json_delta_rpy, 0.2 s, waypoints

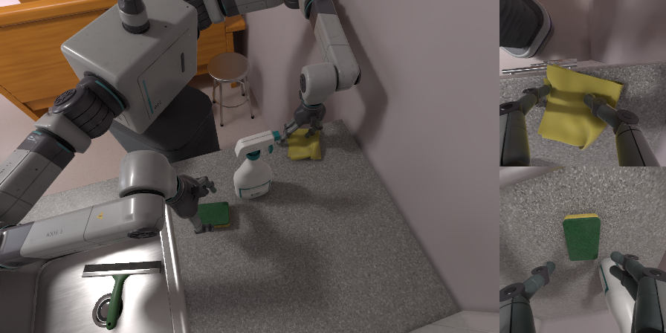R 475 -298 1002, 25 21 -95, -56 83 4, 81, tips 0 -50 145, 12 49 147, -12 48 147. L 598 79 931, 5 4 -100, 80 60 7, 63, tips 0 9 145, 12 -55 147, -12 -88 140. Camera 664 -423 1602, -23 41 -88, 88 47 -1

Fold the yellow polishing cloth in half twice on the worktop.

{"right": {"position": {"x": 0.0, "y": 0.1, "z": 0.1}, "grip": 0.65, "thumb": {"thumb_x": 0.0, "thumb_y": -0.2, "thumb_z": 0.0}, "index": {"index_x": 0.0, "index_y": 0.3, "index_z": 0.0}, "middle": {"middle_x": 0.0, "middle_y": 0.3, "middle_z": 0.0}}, "left": {"position": {"x": -6.7, "y": 6.3, "z": -2.3}, "rotation": {"roll": 0.2, "pitch": -0.2, "yaw": 0.0}, "thumb": {"thumb_x": 0.0, "thumb_y": 0.4, "thumb_z": 0.1}, "index": {"index_x": 0.0, "index_y": 0.3, "index_z": 0.3}, "middle": {"middle_x": 0.0, "middle_y": 0.4, "middle_z": -0.2}}}
